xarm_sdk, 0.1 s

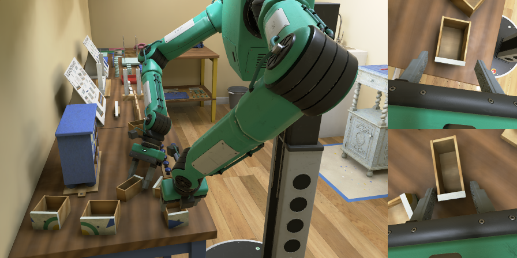R 452 114 26, 34 46 -82, 80 -59 0, 58. L 321 319 80, 12 -54 -84, -98 -22 0, 79. Base. Camera 343 1092 625, -7 -92 -39, -100 7 1
right.set_servo_cartesian([452.2, 113.5, 25.7, -179.9, -34.9, 53.5])
right.set_gripper_position(450)
left.set_servo_cartesian([320.8, 319.4, 80.1, 180.0, -33.3, -77.5])
left.set_gripper_position(610)
base.move(0.0, 0.0, 0.0)

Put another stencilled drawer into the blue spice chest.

right.set_servo_cartesian([452.0, 112.5, 25.8, -180.0, -34.9, 53.5])
right.set_gripper_position(218)
